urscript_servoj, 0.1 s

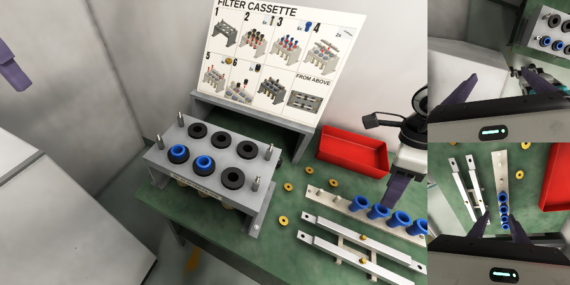R joints 110 65 -125 104 -89 88 -14, 387 -418 152, -19 -22 -96, 77 -63 -1, 56. L joints -17 125 35 94 125 -99 23, 399 389 428, 0 0 -100, 0 -100 0, 128. Torso joints 407. Base. Head 3 49. Camera 148 4 593, 65 4 -76, 5 -100 0
servoj([1.9224, 1.1260, -2.1828, 1.8142, -1.5559, 1.5397, -0.2443]) # right
rq_move(144) # right
servoj([-0.3051, 2.1818, 0.6116, 1.6377, 2.1759, -1.7360, 0.3992]) # left
rq_move(0) # left
set_torso([0.407])
set_base([0.000, 0.000, 0.0000])
set_head([0.0542, 0.8598])

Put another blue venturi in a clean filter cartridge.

servoj([1.8013, 1.1578, -2.1349, 1.7554, -1.6407, 1.5156, -0.2973]) # right
servoj([-0.3063, 2.1813, 0.6107, 1.6379, 2.1746, -1.7351, 0.3987]) # left
set_base([0.000, 0.000, 0.0005])
set_head([0.0569, 0.8606])
